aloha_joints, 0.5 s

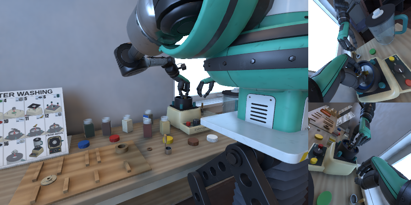R joints -61 139 14 78 -148 -45 -119, 539 -271 150, 12 24 -96, 42 87 26, 10, tips 15 35 124, 21 59 125, 4 60 125, -12 60 122, -27 62 109. L joints 74 10 -77 66 87 -58 -30, 522 -114 164, 0 0 -100, -18 98 0, 6, tips 19 -33 124, 16 -63 125, 6 -45 63, -11 -43 56, -22 -42 51. Torso joints 335. Base. Camera -214 372 343, 90 -37 -24, -38 -92 -3
[1.292, 0.167, -1.345, 1.150, 1.518, -1.015, -0.530, 0.06, 0.019, -0.033, 0.124, 0.016, -0.063, 0.125, 0.006, -0.045, 0.063, -0.011, -0.043, 0.056, -0.022, -0.042, 0.051, -1.059, 2.430, 0.244, 1.355, -2.586, -0.789, -2.079, 0.10, 0.015, 0.035, 0.124, 0.021, 0.059, 0.125, 0.004, 0.060, 0.125, -0.012, 0.060, 0.122, -0.027, 0.062, 0.109, 0.335, 0.000, 0.000, 0.000]

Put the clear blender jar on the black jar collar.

[1.317, 0.170, -1.328, 1.166, 1.523, -1.045, -0.512, 0.16, 0.016, -0.026, 0.124, 0.016, -0.067, 0.125, 0.006, -0.045, 0.069, -0.010, -0.040, 0.064, -0.021, -0.040, 0.057, -1.060, 2.430, 0.244, 1.354, -2.586, -0.789, -2.078, 0.10, 0.015, 0.035, 0.124, 0.021, 0.059, 0.125, 0.004, 0.059, 0.125, -0.012, 0.060, 0.122, -0.027, 0.061, 0.109, 0.335, 0.000, 0.000, 0.000]
